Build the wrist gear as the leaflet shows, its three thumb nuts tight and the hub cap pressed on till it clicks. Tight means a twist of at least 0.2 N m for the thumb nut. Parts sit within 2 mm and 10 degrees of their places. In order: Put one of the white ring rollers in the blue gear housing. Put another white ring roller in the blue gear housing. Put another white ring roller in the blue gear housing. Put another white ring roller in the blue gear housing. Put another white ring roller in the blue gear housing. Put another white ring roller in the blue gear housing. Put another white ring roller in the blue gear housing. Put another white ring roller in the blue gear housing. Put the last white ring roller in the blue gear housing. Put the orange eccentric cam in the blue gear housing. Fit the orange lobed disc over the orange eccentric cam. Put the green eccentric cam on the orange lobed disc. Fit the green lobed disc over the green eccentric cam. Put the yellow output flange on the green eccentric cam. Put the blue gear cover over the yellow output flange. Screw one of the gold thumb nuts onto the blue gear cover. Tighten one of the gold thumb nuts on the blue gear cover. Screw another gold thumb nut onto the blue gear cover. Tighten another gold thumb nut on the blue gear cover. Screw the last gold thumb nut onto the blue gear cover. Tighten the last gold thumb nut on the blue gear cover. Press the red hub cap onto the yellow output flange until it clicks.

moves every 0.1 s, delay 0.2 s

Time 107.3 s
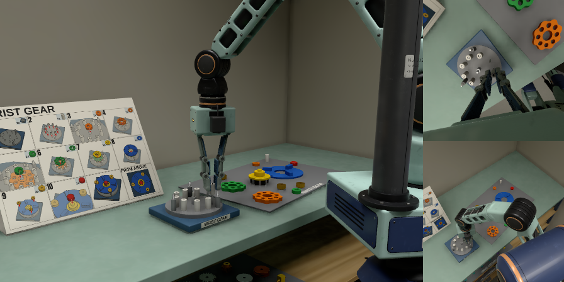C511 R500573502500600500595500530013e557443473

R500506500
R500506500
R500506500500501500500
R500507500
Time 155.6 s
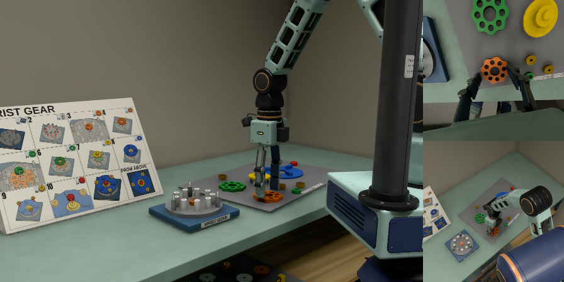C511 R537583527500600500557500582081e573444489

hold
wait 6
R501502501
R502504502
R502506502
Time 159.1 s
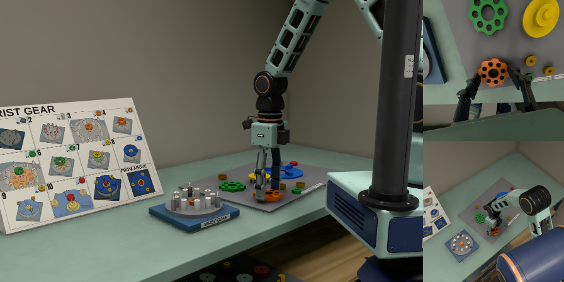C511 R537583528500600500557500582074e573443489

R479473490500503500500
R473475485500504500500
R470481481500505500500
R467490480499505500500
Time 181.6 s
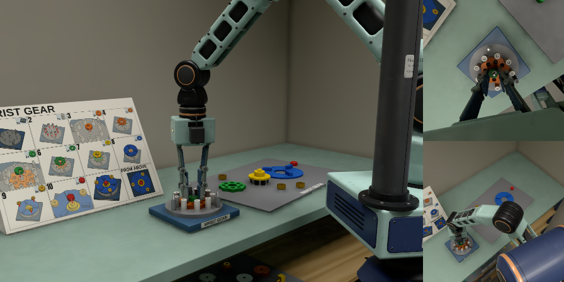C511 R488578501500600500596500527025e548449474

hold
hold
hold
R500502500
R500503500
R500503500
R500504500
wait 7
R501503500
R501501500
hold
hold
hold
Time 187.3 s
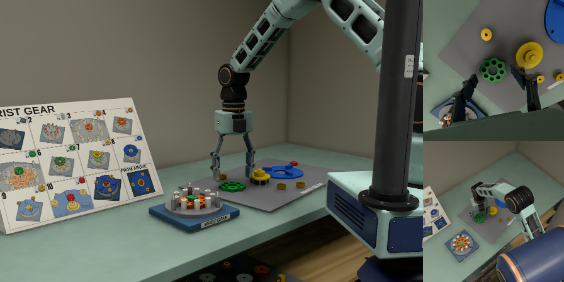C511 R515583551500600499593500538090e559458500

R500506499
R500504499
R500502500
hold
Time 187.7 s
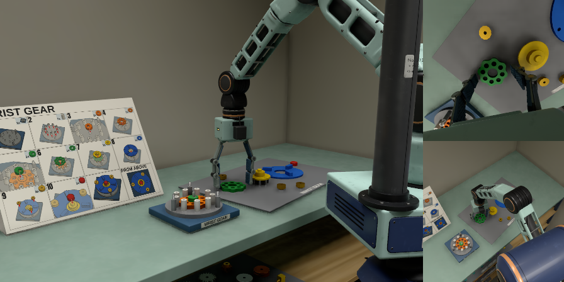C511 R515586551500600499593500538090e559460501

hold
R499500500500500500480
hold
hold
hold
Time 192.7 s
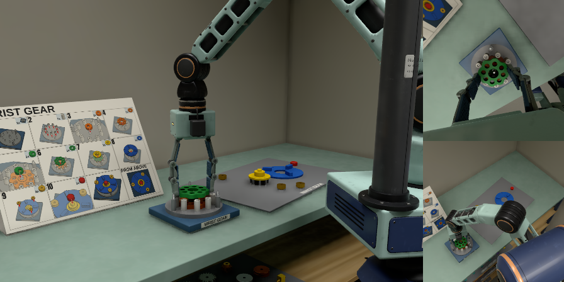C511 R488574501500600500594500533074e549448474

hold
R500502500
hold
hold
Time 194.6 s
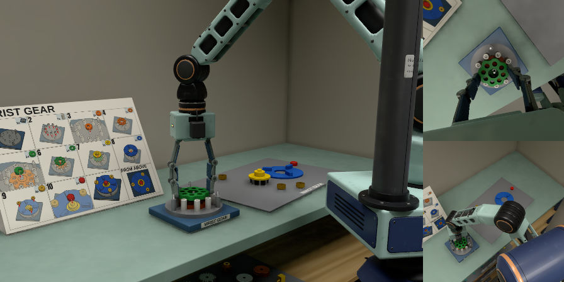C511 R488575500500600500594500533078e549448474

R500499500
R500497500
R500494500
R500491500
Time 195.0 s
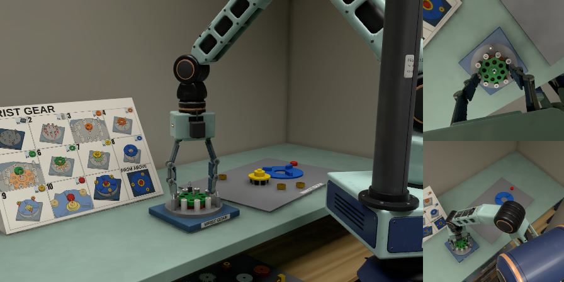C511 R488575500500600500594500533084e549448474

R500490500
R500489501
R499491501
R500493500
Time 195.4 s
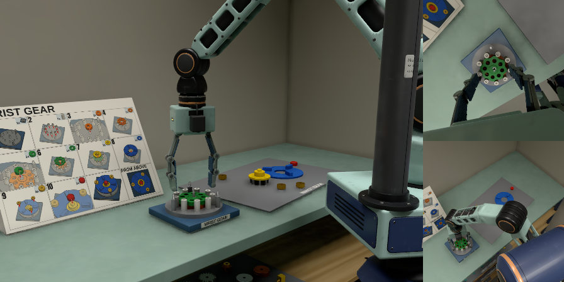C511 R488571500500600500594500533084e551447473

R501497500
hold
hold
hold
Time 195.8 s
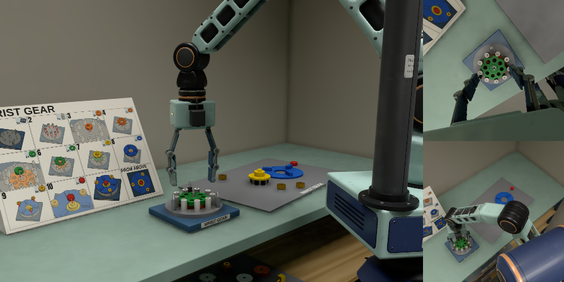C511 R488569501500600500594500533084e552446472

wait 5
R504500505500499500460
R509500512500498500500
R516500521500497500500
R521501528500496500500
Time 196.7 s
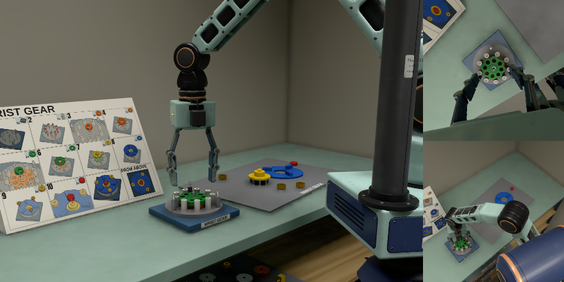C511 R489569501500600500594500534083e552446473

R524500533500495500500
R526499535500495500500
R526500535500495500500
R527501537500495500500
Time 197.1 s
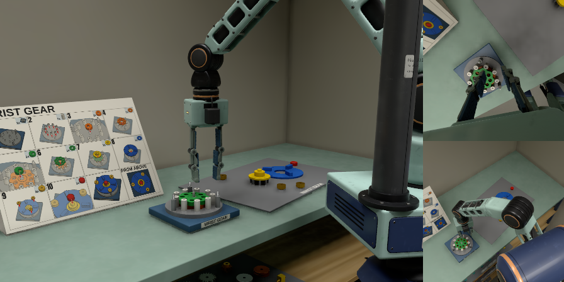C511 R497569513500600500592500539044e557445477

R527500537500494499500
R528499537500494499500
R527500536501495500500
R526501534501495500500
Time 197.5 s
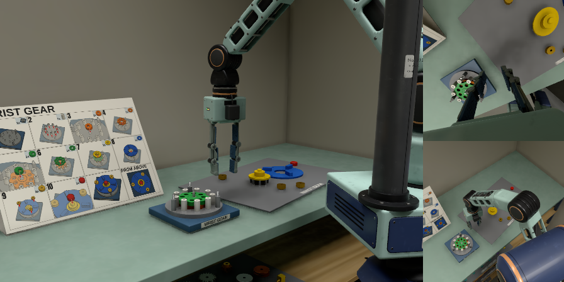C511 R511569531500600499588500548044e564446486

R525500534500495500500
R524500533500496500500
R525502531501496500500
R524502530501496500500
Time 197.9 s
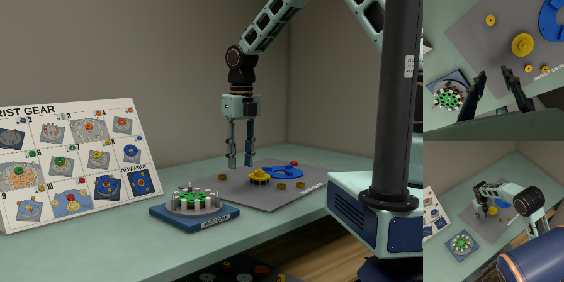C511 R521569544500600499584501554044e568447491

R522501529500497500500
R520502527500497500500
R514505521
R508509514501499499500
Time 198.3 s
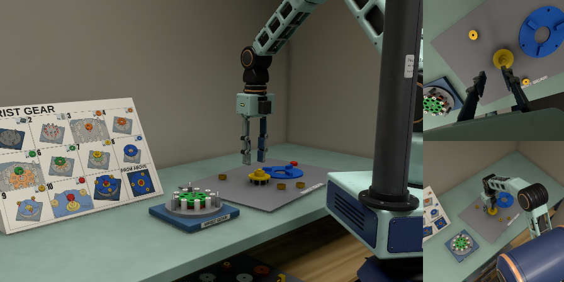C511 R531569558500600499581501558044e572450498

R503513507
R501515502
R500514500
R500511500
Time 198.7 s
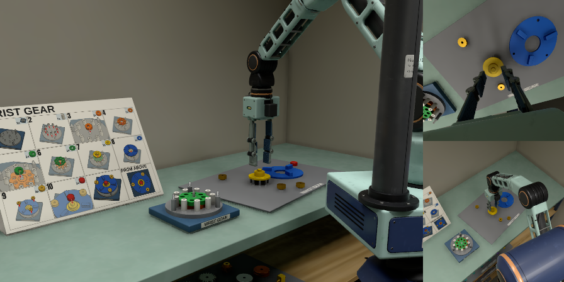C511 R536573565500600499580500560044e573454503

R499509501
R499507501
R500505500
R500503500
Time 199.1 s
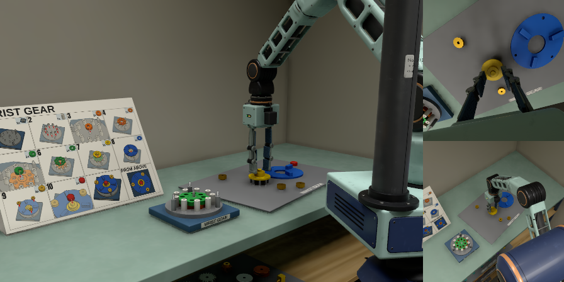C511 R536579565500600500580500560044e572456505

R500502500
hold
hold
hold
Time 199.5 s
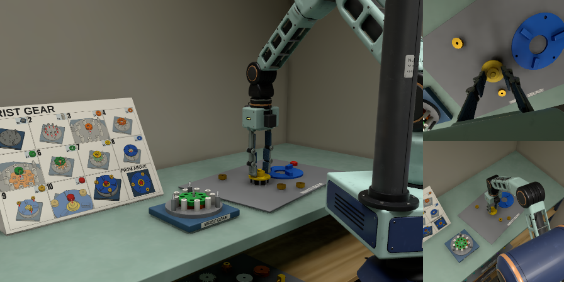C511 R535580565500600500580500560044e572457505

R500500500500500500483
hold
hold
hold
hold
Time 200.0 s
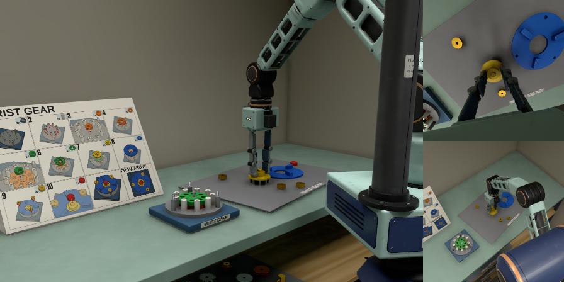C511 R536580565500600500580500560031e572457505

hold
R500500500500500500494
hold
hold
hold
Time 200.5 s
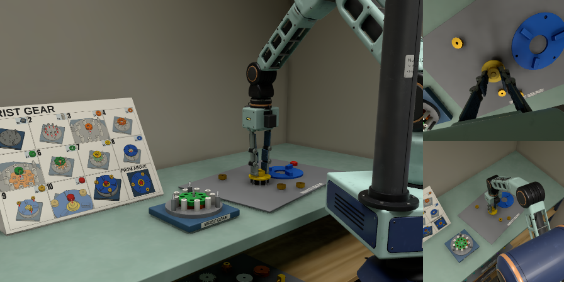C511 R536580565501600500580500560031e572457505

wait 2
R500496500
R500491500
R499485499
R498480498
R495478494
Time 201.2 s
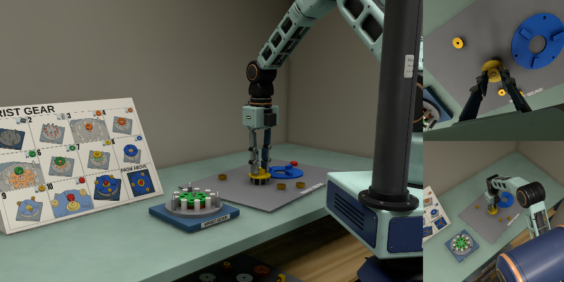C511 R536578565500600500580500560030e572455504

R491478487
R486481478
R480482472
R477486469499499500500
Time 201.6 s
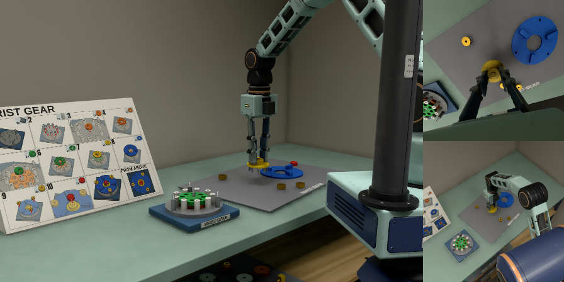C511 R532568561500600500580500560030e573450498

R476489467
R476493467
R475497466
R475499467
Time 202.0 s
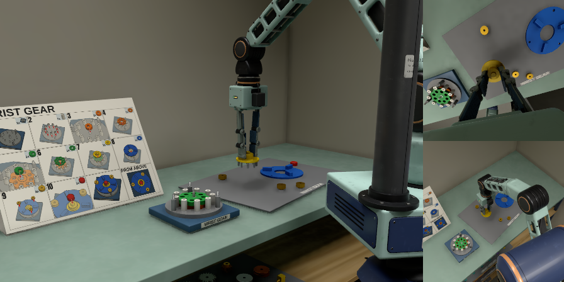C511 R524563549500600500579500561030e571446491

R475498467
R475498466
R474499465
R474500466
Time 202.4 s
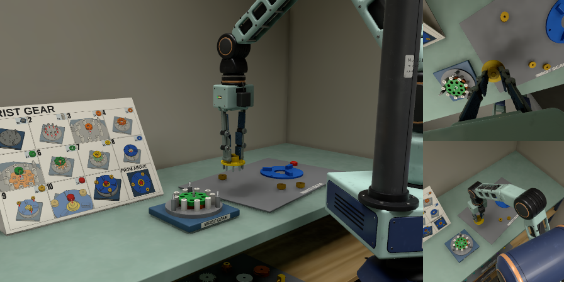C511 R513562534500600500579500561030e567444485

R474500464
R475501464
R476501466
R477501469
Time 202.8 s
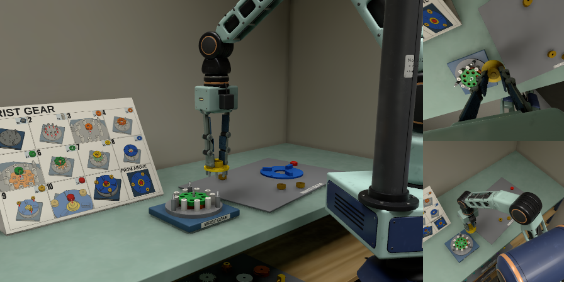C511 R501562518501600500579500561030e562443479

R479501472
R484504479
R490507488
R495509495
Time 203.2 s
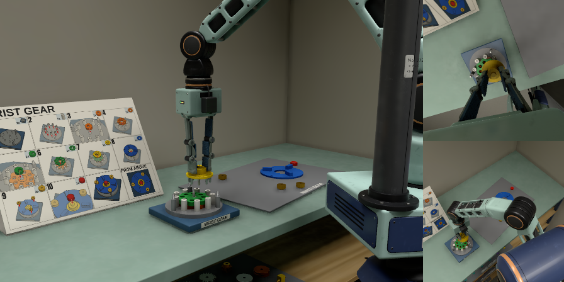C511 R491562504501600500579500561030e557444475

R498509498
R500507499
R500504500
hold
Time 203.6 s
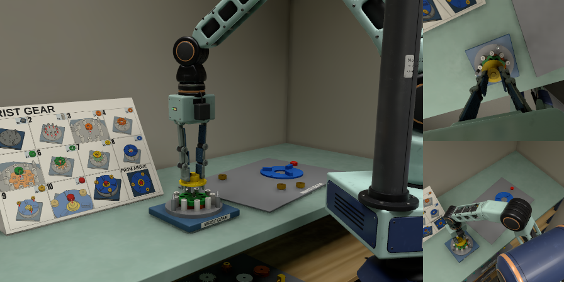C511 R488566501500600499579500561030e554445475

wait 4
R500500500
hold
hold
R500501501
R501503501
R500504501
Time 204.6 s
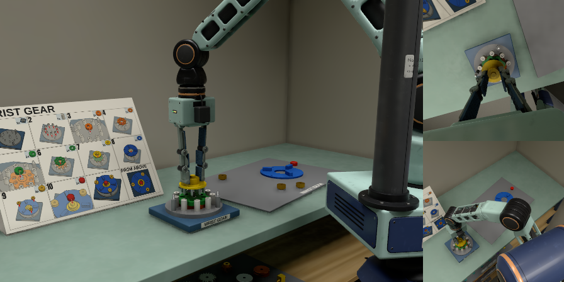C511 R488567501500600499579500561030e554446475

R500503501
R500504500
R500504500
R500504500
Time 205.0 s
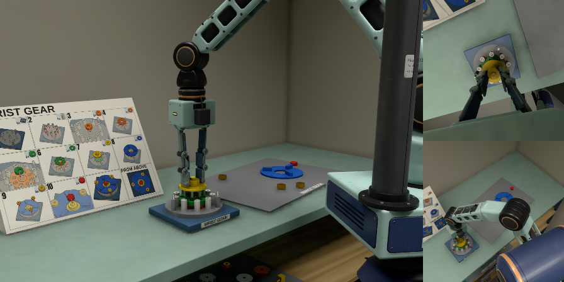C511 R488568501500600499579500561030e553446475

R500504500
R501504500
R501503500
R502502500
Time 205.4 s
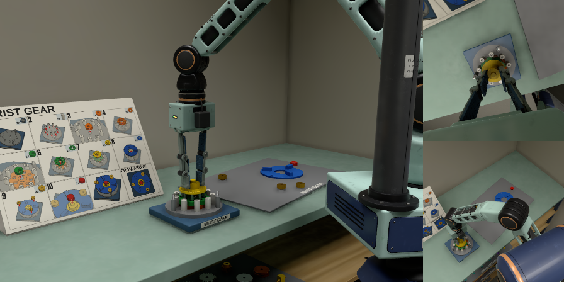C511 R488570501500600499579500561030e553447476

hold
hold
R500500501
hold
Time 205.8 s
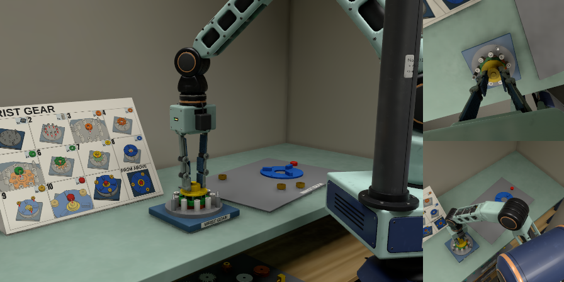C511 R488571501500600499579500561030e552447476

R500500500
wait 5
R500501500
R500502500
R500502500
R500503500
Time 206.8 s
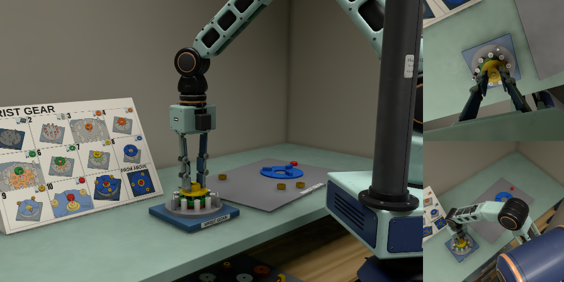C511 R488571501500600499579500561030e552447476

R500503500
R500503500
hold
hold
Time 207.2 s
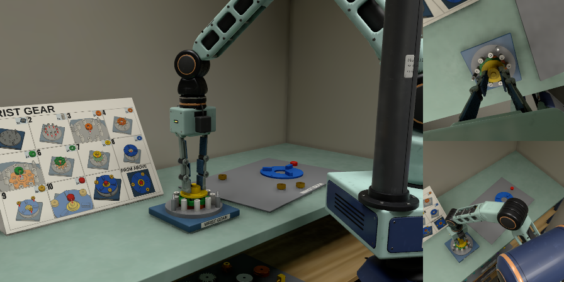C511 R488573501500600499579500561030e552448476

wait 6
R500501500
R500503500
R500504500
R500503501
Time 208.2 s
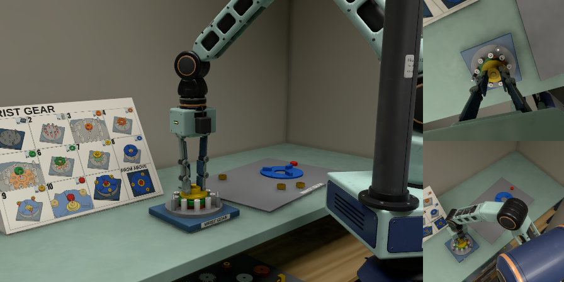C511 R488573501500600499579500561030e552448477

hold
hold
hold
hold
hold
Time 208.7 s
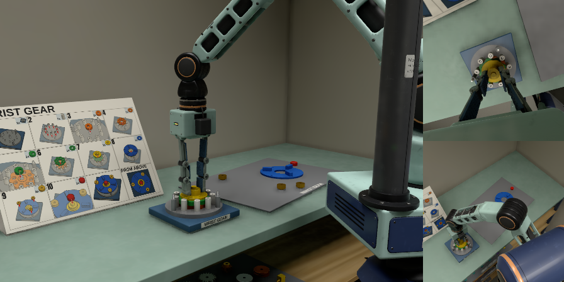C511 R488574501500600499579500561030e551448477

hold
hold
R500501501
R500500501
hold
hold
R500500500501500500515
R500500500501500500507
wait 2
R500499500
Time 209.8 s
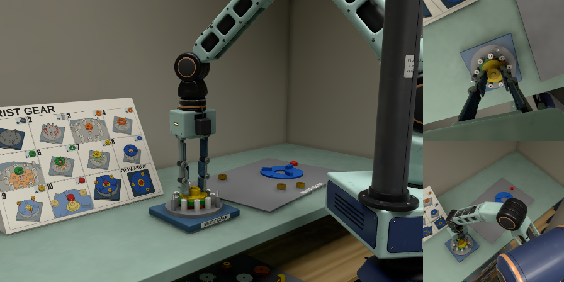C511 R488574502500600500579500561038e551448476

R500497500
R500493499
R499489499
R499487500
R501487500
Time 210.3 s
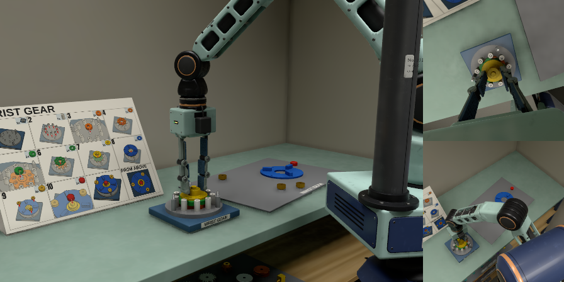C511 R488572501500600500579500561038e552447476

R501489500
R500493500
R500496500
hold
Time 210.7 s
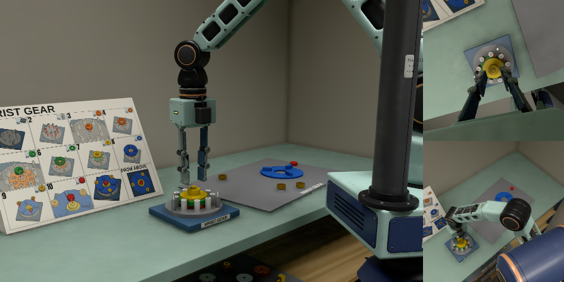C511 R488566501500600500579500561038e554445474

hold
hold
R503500506500498500488
R507500513500497500500
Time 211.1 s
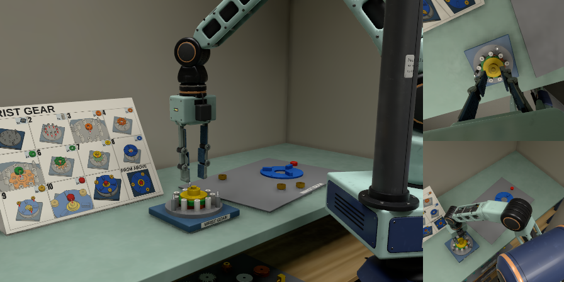C511 R488566501500600500579500561038e555445474

R514500522499495500500
R519500528499493500500
R523500536500491500500
R525500540501491500500
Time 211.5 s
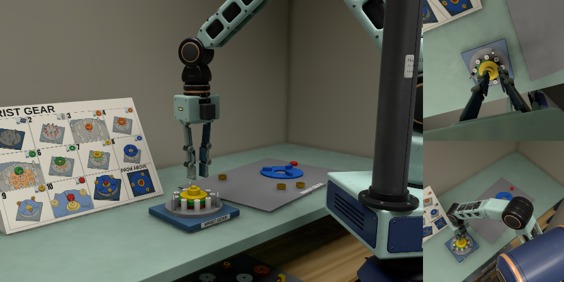C511 R492566507500600500576500565026e557445477

R525501540500491500500
R524501538500490500500
R522500538500490500500
R522499539500491500500
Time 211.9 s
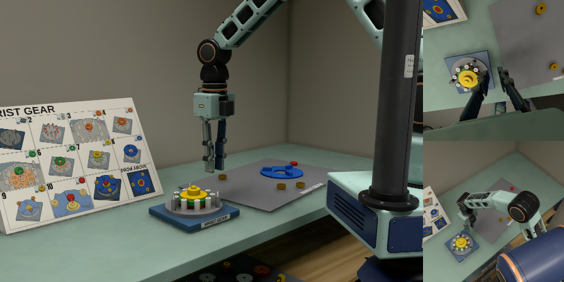C511 R502566523500600499567500575026e562445484

R523499541501491500500
R524499541501491500500
R525499540500491500500
R526499540500490500500
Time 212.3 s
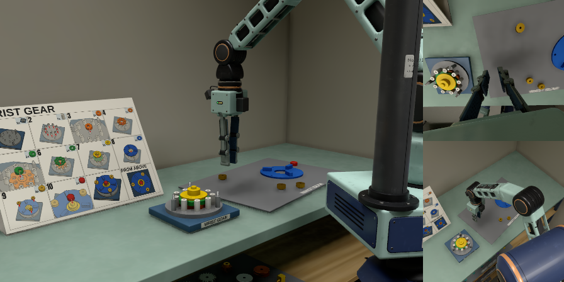C511 R513566541500600499555501584026e567448492

R525501538501490500500
R523502535501491500500
R522504534501492500500
R522506533500493499500
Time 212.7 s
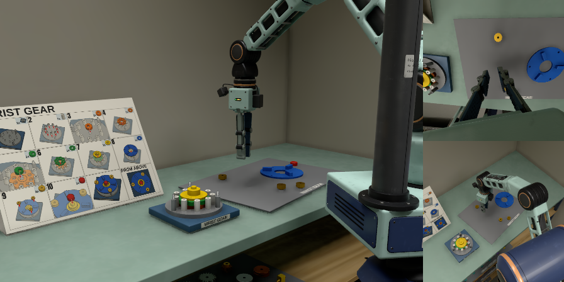C511 R524565558500600499542501591026e573452500

R520508533500494499500
R518509533501494500500
R518509531501494500500
R520508530501494500500
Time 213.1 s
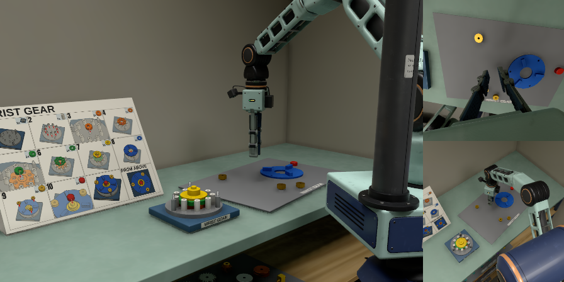C511 R534568575500600499530501595026e578460511

R519509530501494500500
R517510528501495500500
R513512522500496500500
R508514514
